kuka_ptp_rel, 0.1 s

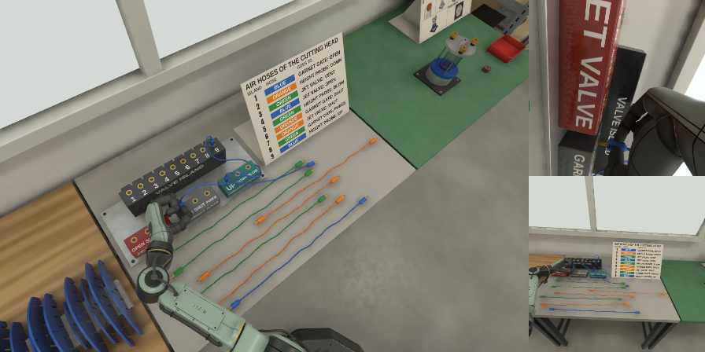R joints -30 32 65 -73 -64 8, 786 143 75, 33 -86 -39, 94 29 17, 1, tips 22 41 129, 25 69 131, 8 54 77, -13 51 68. Torso joints 614. Base. Camera 384 187 948, 36 -30 -88, -52 -85 7

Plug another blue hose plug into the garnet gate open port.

PTP_REL {A1 0.05, A2 0.05, A3 -0.47, A4 -0.18, A5 0.17, A6 0.42}
GRIP(0.0)
